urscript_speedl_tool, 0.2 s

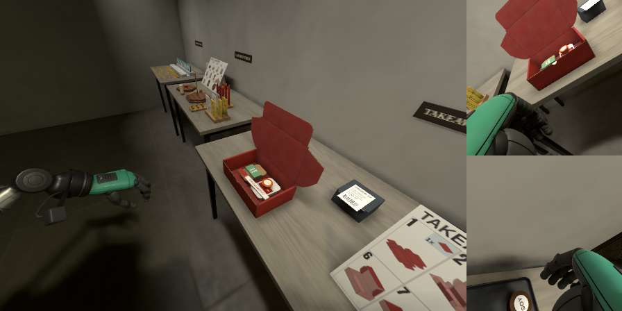R 859 476 84, 8 99 -7, 96 -9 -25, 60, tips 15 9 125, 21 84 125, 4 84 126, -12 85 121, -28 86 109. L -279 419 295, 13 99 11, -76 17 -62, 21, tips 15 -29 124, 21 -65 125, 4 -65 125, -13 -65 121, -27 -67 109. Base. Head -5 35. Camera 1362, 0 63 77, 100 -1 0

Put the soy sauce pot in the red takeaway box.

speedl(in_tool([-0.005, 0.038, 0.117, -0.02, 0.01, -0.03]), a=5) # right
rq_move(96) # right
set_thumb([0.000, 0.000, 0.000]) # right
set_index([0.000, 0.000, 0.000]) # right
set_middle([0.000, 0.000, 0.000]) # right
set_ring([0.000, 0.000, 0.000]) # right
set_little([0.000, 0.000, 0.000]) # right
speedl(in_tool([0.000, 0.000, 0.000, 0.00, 0.00, 0.00]), a=5) # left
rq_move(200) # left
set_thumb([0.000, 0.000, 0.000]) # left
set_index([0.000, 0.000, 0.000]) # left
set_middle([0.000, 0.000, 0.000]) # left
set_ring([0.000, 0.000, 0.000]) # left
set_little([0.000, 0.000, 0.000]) # left
set_base([0.000, 0.000, 0.00])
set_head([0.00, 0.00])
